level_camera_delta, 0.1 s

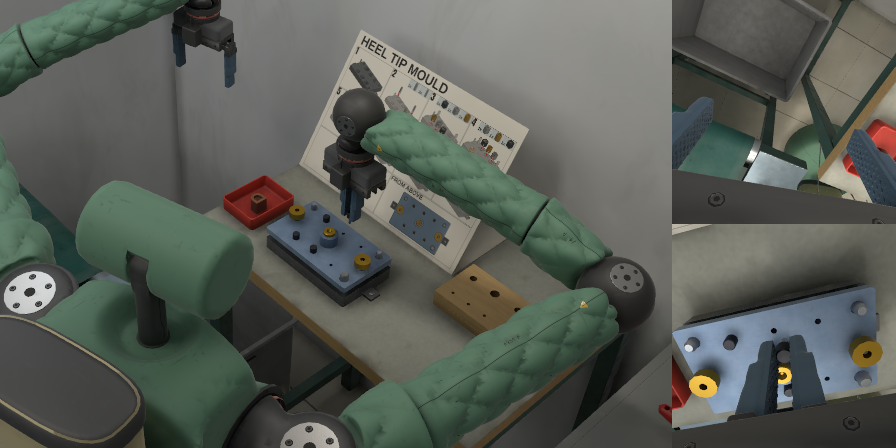R 96 1174 1364, 0 100 -1, 69 -1 -72, 12. L -194 1100 1683, 0 100 0, 84 0 -54, 110. Camera 1283, 4 66 75, 100 -6 0

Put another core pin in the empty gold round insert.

R490515508500500500488 L501500500
